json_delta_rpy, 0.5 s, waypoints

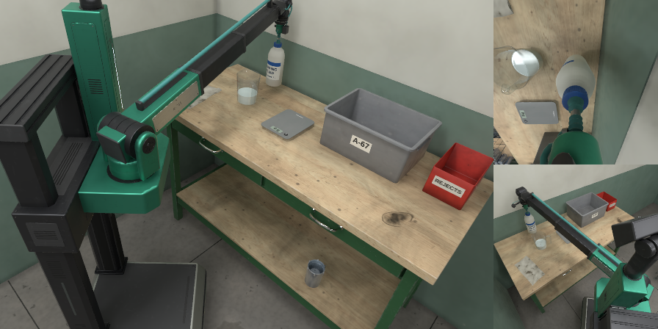R 608 863 1168, 0 0 -100, 53 85 0, 0. Camera 356 -977 1848, 6 78 -62, 100 -3 6

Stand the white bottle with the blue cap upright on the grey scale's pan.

{"arm": {"position": {"x": 52.7, "y": -172.2, "z": 2.2}, "rotation": {"roll": 0.1, "pitch": 0.0, "yaw": -9.7}}}
